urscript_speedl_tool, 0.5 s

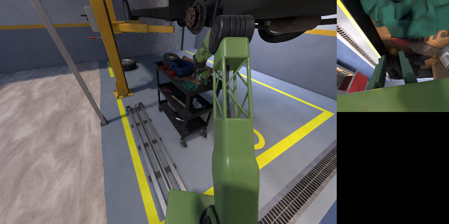R 332 497 935, 36 93 4, -40 12 91, 31. Base. Head 8 42. Camera 1343, 0 67 74, 100 0 0

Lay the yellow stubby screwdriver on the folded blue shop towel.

speedl(in_tool([-0.001, 0.007, 0.061, 0.00, 0.00, 0.00]), a=5)
rq_move(179)
set_base([0.000, 0.000, 0.000])
set_head([0.00, 0.00])
